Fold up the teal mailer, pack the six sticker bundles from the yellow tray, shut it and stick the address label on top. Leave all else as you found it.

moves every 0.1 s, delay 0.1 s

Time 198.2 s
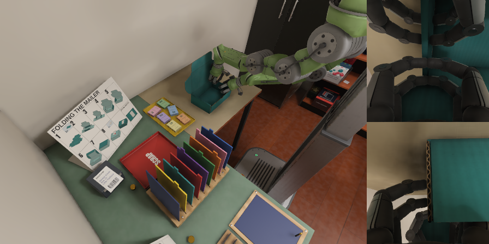C549 R566715518443565550432497426007t518493628i518516629m482516630r482493629e672647472 L558705522505598518434517427000t518504626i518493626m482495630r482505630e587621449

Rt500497499i500503499m500502499r500497499
Rt500492501i500506500m500504500r500492501
Rt500492503i500507502m500503501r500492502
Rt500494503i500507503m500501501r500493502
Rt500497502i500506503m500499501
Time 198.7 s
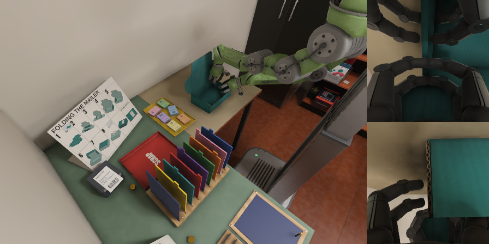C549 R566714517443565550432496426021t519485628i518522629m482520630r482486629e673647472 L558705522505598518434517427000t518504626i518493626m482495630r482505630e587621449

Rr500498501
hold
L500521495
Ri500499500 L502513496
L503504498
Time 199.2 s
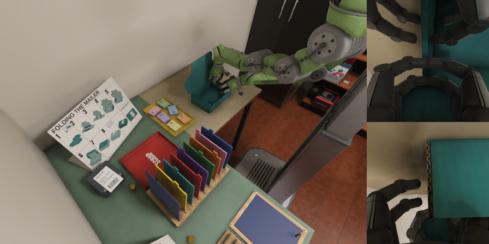C549 R566714517443565549432496426029t518482630i518527632m482519630r482482630e673647472 L558705522505598518434517427000t518504626i518493626m482495630r482505630e587621449

L503493499
Ri500498499 L503482499
L503470499t500484488i500525480
Ri500498499 L503473497i500525479
Ri500497500 L502487498
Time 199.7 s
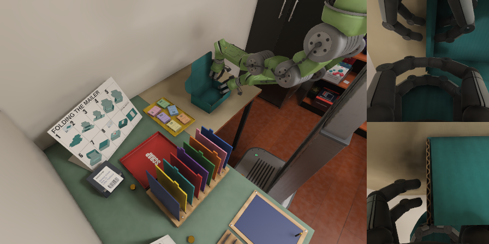C549 R566715518443565549433496426027t518482630i518525631m482519630r482482630e673647472 L558696522505598517434516426000t518504629i518495629m482495630r482505630e589621446

hold
Ri500498500
hold
hold
Rt500501500i500497500m500497500r500503500 Li500525480
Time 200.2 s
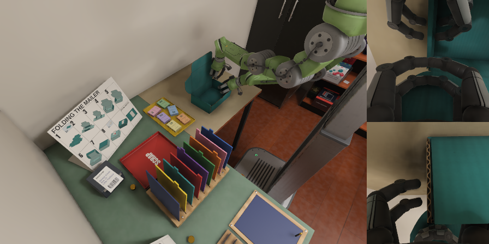C549 R566715518443565549432496426025t518482630i518523631m482519630r482482630e673647472 L558695522505599517434516426000t518504629i518495629m482495630r482505630e589620446

Rt500504500i500495500m500495500r500505500 Lt500493493i500515488m500517486r500483485
Ri500495500m500495500 Lt500510501i500493499m500494497r500506497
Rt500503500i500495500m500495500r500505500 Lt500524502i500476502m500476501r500524501
Rt500503500i500495500m500495500r500505500 Lt500523502i500474503m500474502r500525502
Ri500495500m500495500r500505500 Lt500516501r500520502
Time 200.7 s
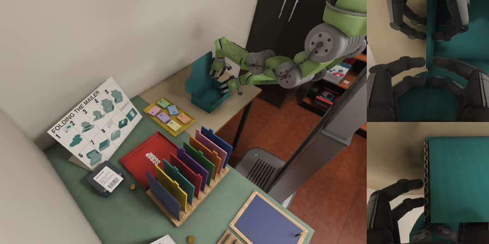C549 R566715518443565549433496426015t518486630i518517631m482513631r482488631e673647472 L558695522505598517434516426022t518520630i518483629m482483630r482517630e589620446

Rt500503500i500495500m500501500r500502500
Rt500503500i500495500r500499500 Lm500497500
Rt500504500i500500499r500500499
Rt500499500i500498499m500498499r500502499
Rt500505496i500489493m500488494r500512493
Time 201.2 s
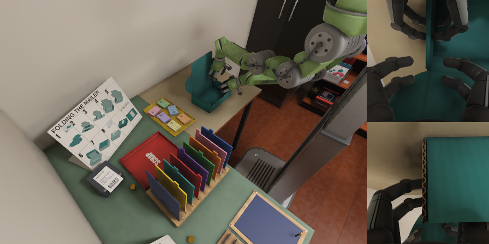C549 R566715518443565549432496426008t519490631i518513631m482514631r482488631e673647472 L558695522505598517434516426046t518531630i518469631m482469631r482531631e589620446

Rt500511492i500479487m500480487r500520487
Rt500515489i500475482m500476483r500524482 L499498496
Ri500477483 L493494485501500501500
R502499500 L486490472502500503500
R507499505501499500500 L485487464503499504500
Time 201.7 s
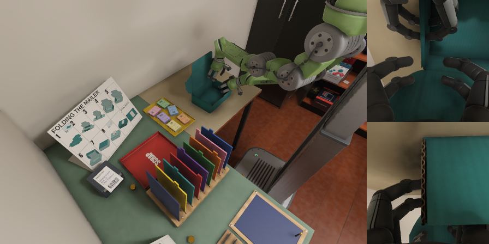C549 R566715518443565549432496426004t519491629i518511630m482511630r482490630e673647472 L556693518503598518434515427046t518531630i518469631m482469631r482531631e590621443

R513499510 L486484460502498505500
R517499514500499500500 L488485459500498504500
R518499516500498500500 L489488460498498503500
R518500516 L488491460495499501500
R515500514501499500500 L486494458492499500500
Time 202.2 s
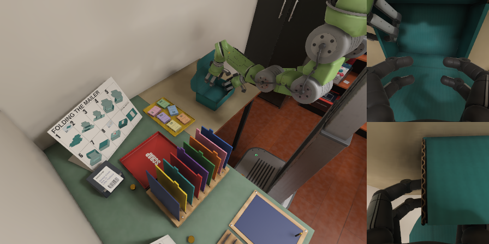C549 R573715525441565548434496425004t519491629i518511630m482511630r482490630e678647471 L549686497496598519435512425046t518531630i518469631m482469631r482531631e595627425

R509499508 L480495452491499500500
R503499502 L474495448491500499500
L475496452492500499500
L481497462493500500500e494501493
L489498479e496501497
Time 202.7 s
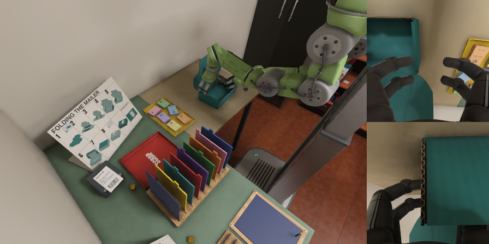C549 R576715528441565548435497424004t519491629i518511630m482511630r482490630e680646470 L537683472497600505436502423046t518531630i518469631m482469631r482531631e594626417

L497499493498500500500e497500501
Le498499502
R501500500
hold
Lt500505505i500495505m500495505r500505505
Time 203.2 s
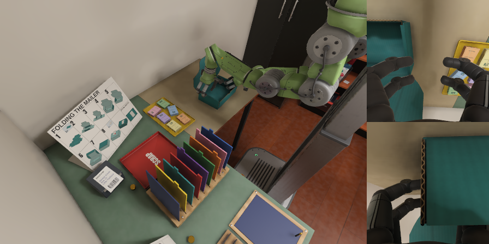C549 R576715528441565548435497424004t519491629i518511630m482511630r482490630e680647470 L535683469497600502436500423046t518531630i518469631m482469631r482531631e593626416

Lt500517514i500481514m500482514r500518514
Lt500533516i500467516m500467516r500533516
Lt500534510i500465510m500465510r500535510
Lt500524502
Lt500511499i500490499m500490499r500510499
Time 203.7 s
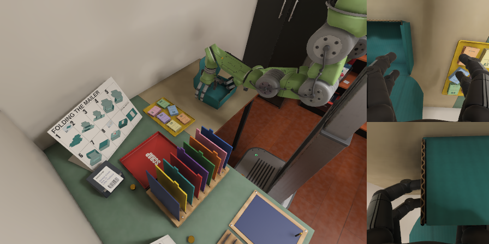C549 R576715528441565548435497424004t519491629i518511630m482511630r482490630e680647470 L535683469497600502436500423120t519567648i518431647m482432648r482569648e593626416

hold
hold
Ri500477485r500524482
B506505498
B518513494
B531521490
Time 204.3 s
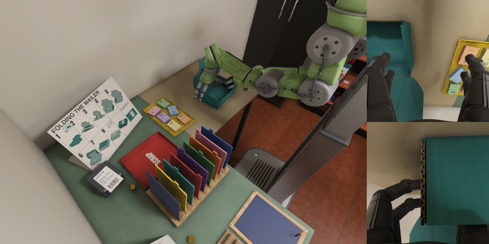C549 R575714529441565548434496425004t519491630i518511630m482511630r482490630e676647470 L533682470496600502435499424126t519574647i518426646m482426647r482574647e589626417

B540527488
B545530486
B545530486
B541528487
B533522490
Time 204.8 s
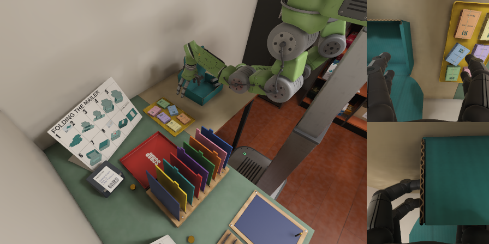C549 R551715536444565551431497428004t519491630i518511630m482511630r482490630e656647472 L508684479497600502432500427126t519574647i518426646m482426647r482574647e566626422

B521514493
B508506497
hold
hold
R501499500
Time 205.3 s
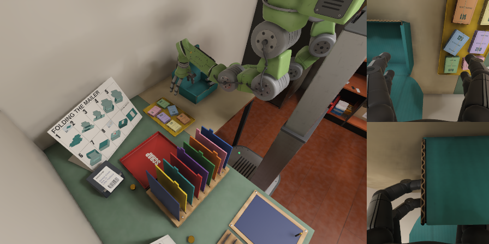C549 R546715538445565552430497429004t519491630i518511630m482511630r482490630e646646473 L501683482497600503430500428126t519574647i518426646m482426647r482574647e555626425

hold
hold
hold
hold
hold
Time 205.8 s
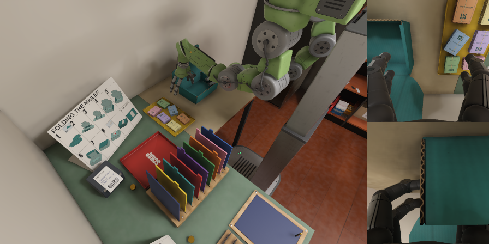C549 R545715539445565552430497429004t519491630i518511630m482511630r482490630e645647474 L500683482497600502430500428126t519574647i518426646m482426647r482574647e554626426

hold
Rt500511492i500482489m500482488r500520487 L499501497500489500500t500497500i500503500m500503500r500497500
Rt500504498i500493497m500493497r500507496 L496503494500477499500t500491500i500509500m500509500r500491500
Rt500499500i500500501m500500501r500500501 L494504493501470499500t500488500i500512500m500512500r500488500
R500498500499500499500t500498500i500501500m500501500r500499500 L494504492501466499500t500490500i500511500m500511500r500489500
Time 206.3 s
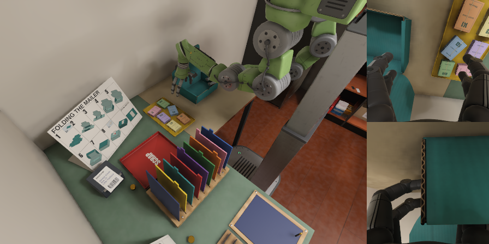C549 R546715538445565552430497429005t519490630i518511630m482511630r482490630e645647474 L500684481497600502449500414119t519567647i518433647m482433647r482567647e554626425

R499488502493500492500t500498500i500502500m500502500r500498500 L494504490501464499500t500493500i500511500m500511500r500489500
R496478504485500485500t500498499i500502499m500502499r500498499 L494504491501464499500t500495500i500511500m500511500r500489500
R493471505480500480500t500495500i500505499m500506499r500494499 L494504491501464499500t500495500i500511500m500511500r500489500
R494467507479498478500t500490501i500509500m500510500r500490500 L494504491501464499500t500494500i500511500m500511500r500489500
R502462512482490481500m500508500 L494505491500464499500t500493500i500511500m500511500r500489500
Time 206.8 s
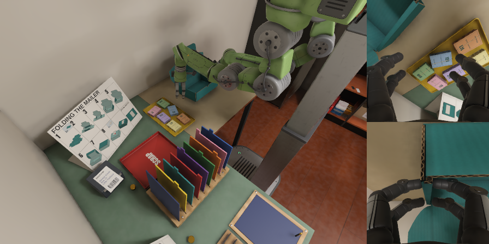C549 R545706540462586535429497430015t519485630i518515630m482516630r482485630e636642479 L497686478498600502515503401090t519556647i518450647m482450647r482550647e553624424

R513458518486481487500t500495500 L494505491500464499500t500492500i500505500m500504500r500496500
R523458523491474494500m500501500r500498500 L494503491501464500500t500491500i500505500m500505500r500495500
R528460526495470500500 L495503491501464500500t500491500
R525464525497468503500 L495504490501464499500t500500499i500506499m500506499r500494499
R518468524498467504500 L494504491501464499500t500489498i500521496m500521496r500479496
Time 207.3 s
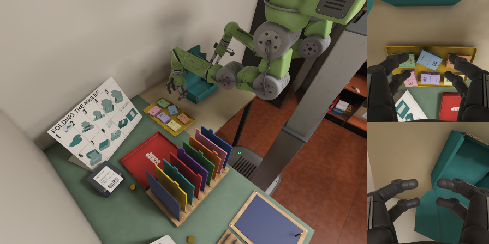C549 R554685550467594505464492407028t519478630i518522631m482522630r482478631e627633491 L493689476499600502575502434067t519543647i518459647m482459647r482541647e551622424

R508474521499468505500 L493504492500464499500t500497500i500499500m500499500r500501500
R500479519500468506500 L493505491500464499500i500494501m500494501r500506501
R495483516500469507500 L493505491501464499500
R493484514500470507500 L494505491501465500500t500501500
R493484513500469507500 L495510490501465500500r500501500
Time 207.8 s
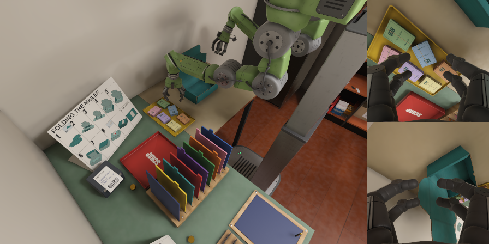C549 R556673560461590481525491404028t519478630i518522631m482522630r482478631e622626506 L487692473499600503600501497063t519540647i518461647m482461647r482539647e548620424

R492484512500469508500 L496518490501468499500
R492485512501472507500 L497526494500481499500
R493488510501477506500 L498529497500493500500
R496492506500486504500 L500519499
L501505499
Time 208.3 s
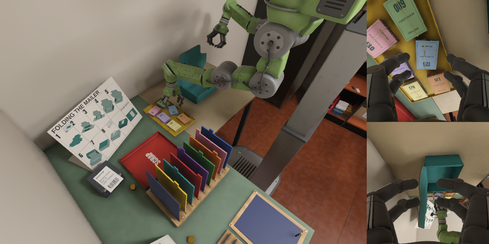C549 R552666566464585462570497428028t519478630i518522631m482522630r482478631e614615523 L484704470500600503594499535064t519540647i518460647m482460647r482540647e545622424

hold
hold
hold
hold
R499501500
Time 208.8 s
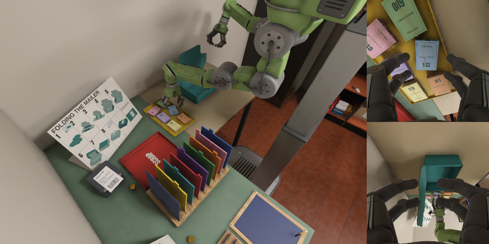C549 R552666566464585461571497429028t519478630i518522631m482522630r482478631e613614524 L484704470499600503594500534064t519540647i518460647m482460647r482540647e546623424

L499501500
R500499499 L500500500
hold
hold
hold
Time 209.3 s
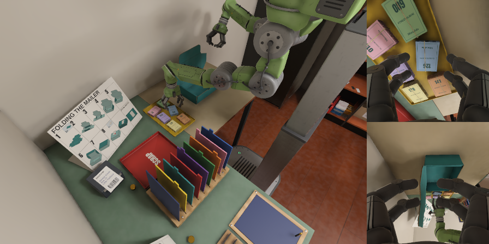C549 R552666567465585461571497429028t519478630i518522631m482522630r482478631e613614524 L484705470499600503594500534064t519540647i518460647m482460647r482540647e545623424

L501511499
L501522499
R500500499 L501523499
L500518499
L501510499
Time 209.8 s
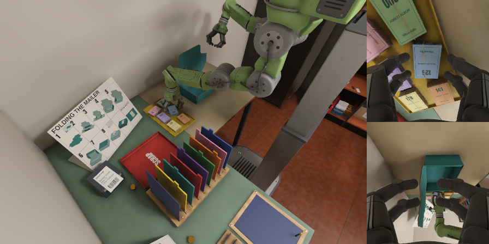C549 R552666567465585461571497429028t519478630i518522631m482522630r482478631e613614524 L484713470500600503594499534064t519540647i518460647m482460647r482540647e544625425

hold
hold
Lt500495500i500506500m500506500r500494500
L500501499t500489500i500511500m500511500r500489500
Lt500497500i500504500m500504500r500496500
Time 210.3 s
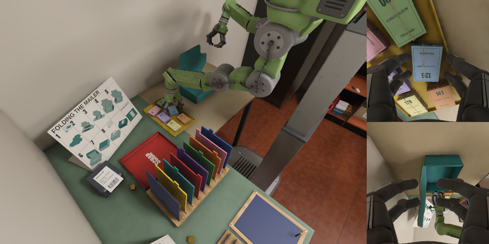C549 R552666566464585461571497429028t519478630i518522631m482522630r482478631e613614524 L484714470499600503594499534060t519539647i518463647m482463647r482537647e543626425

L500499499t500492499i500510498m500510498r500490498
L500489499t500488497i500516496m500516496r500484496e503500498
L501474500500501501500t500485497i500520495m500520495r500480495
L504457502500504501500t500487497
L507448506500508500500
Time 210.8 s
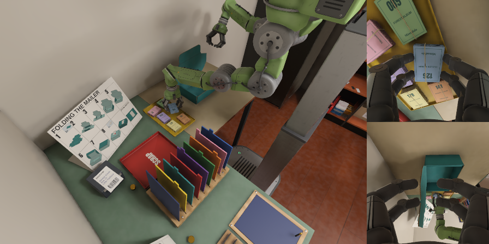C549 R551666567465585461571497429028t519478630i518522631m482522630r482478631e613614524 L484704470498600503595500532047t519532646i518469646m482469646r482531646e547624423

L514460517500519499500
L522479529499531499500
L531492539499535500500
L537497546500534500500
L543499549500529499500
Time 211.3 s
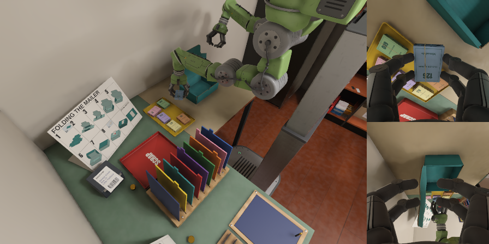C549 R552666566465585461571497429028t519478630i518522631m482522630r482478631e613614524 L497693485500600503599501486047t519532646i518469646m482469646r482531646e550620427

L547499549500522499500
L549499549501519500500
L549499549501518500500
L548499550501518499500
L545502548501517499500
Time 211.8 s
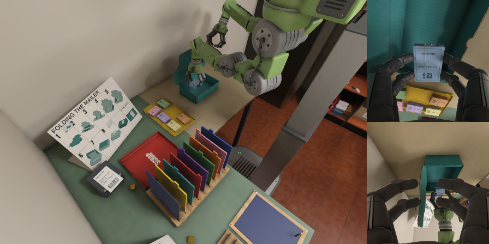C549 R552666566465585461571497429028t519478630i518522631m482522630r482478631e613614524 L524693512501600502585500447047t519532646i518469646m482469646r482531646e556619440

L538511540501514499500
L529522530501510500500
L515533516501506500500
L504540504
L499536499
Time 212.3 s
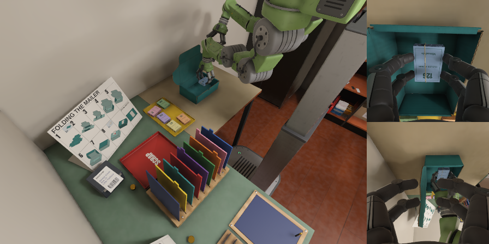C549 R552666567464585461571497429028t519478630i518522631m482522630r482478631e613614524 L540707529502600501572499430047t519532646i518469646m482469646r482531646e559619458

L498526498
L498513498
hold
hold
hold
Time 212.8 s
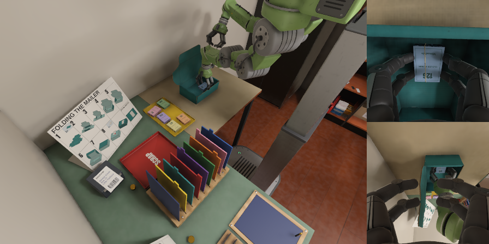C549 R552666567465585461571497429028t519478630i518522631m482522630r482478631e613614524 L540715529502600502572500431047t519532646i518469646m482469646r482531646e558621460

hold
hold
Re499498502 L500499497e500509497
Le500509496
hold
hold
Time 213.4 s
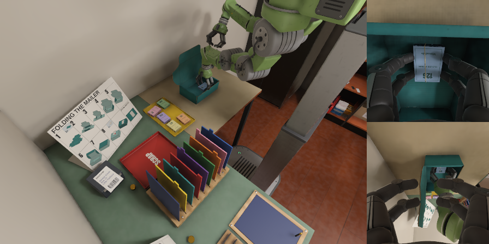C549 R552666567465585461571497429028t519478630i518522631m482522630r482478631e613614524 L539715528502600502572500431047t519532646i518469646m482469646r482531646e558624458

L500499498
hold
Lt500494499i500509498m500509498r500490498
Lt500501500i500501500m500501500r500499500
Li500499500m500499500r500501500
Lt500501500i500499500m500499500r500501500
Lt500502500i500498500m500498500r500502500
Lt500503500i500497500m500497500r500502500
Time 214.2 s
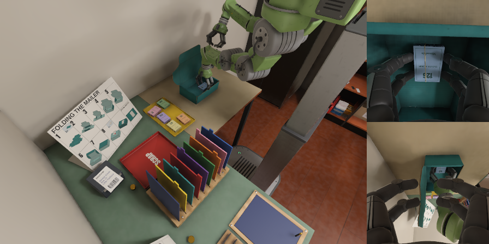C549 R552666567464585461571497429028t519478630i518522631m482522630r482478631e613614524 L539714528502600502572500431051t519534646i518467646m482467646r482534646e558624458

Lt500506500i500493500m500493500r500506500
Lr500506500
hold
hold
L500493498
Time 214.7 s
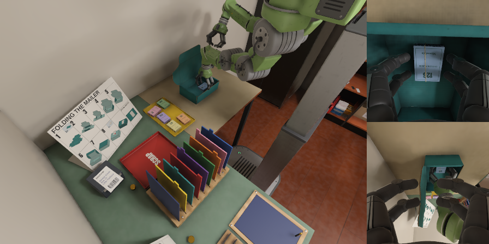C549 R552666567465585461571497429028t519478630i518522631m482522630r482478631e613614524 L539714528502600502572500431064t519540646i518461646m482460646r482540646e558624458

L500480498
L499465498
L498451497500499500500
L488454485500493500500e498492483
L470472465499484499500e492501473
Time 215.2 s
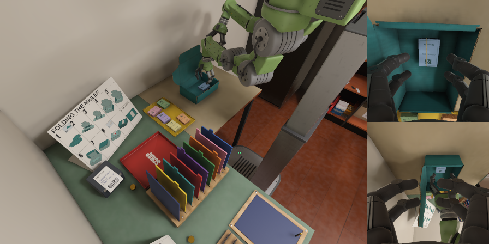C549 R552666567465585461571497429028t519478630i518522631m482522630r482478631e613614524 L537696526501600503575501434064t519540646i518460646m482460646r482540646e559620451

Re499504501 L456489450499478499500
L451497446499475500500
L451500445499474500500
L450499446500474500500
L454501444499473500500
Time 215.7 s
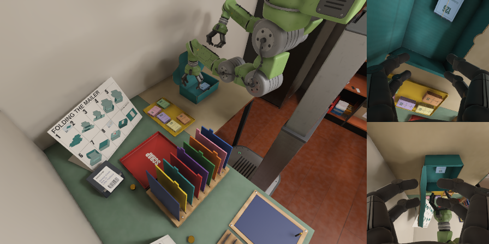C549 R552666567465585461571497429028t519478630i518522631m482522630r482478631e613615524 L510693499501600504596500474064t519540646i518460646m482460646r482540646e554623433

L463502441499470500500
L475505439499467501500
L490508440499465501500
L501509441499463500500
L508510444499463500500
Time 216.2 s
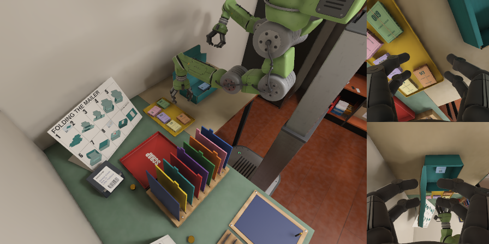C549 R552666566465585461571497429028t519478630i518522631m482522630r482478631e613615524 L497695471499600504596500529064t519540646i518460646m482460646r482540646e556625420

L510515453499468500500
L508523466499478500500
L504522480499487500500
L502511492
hold
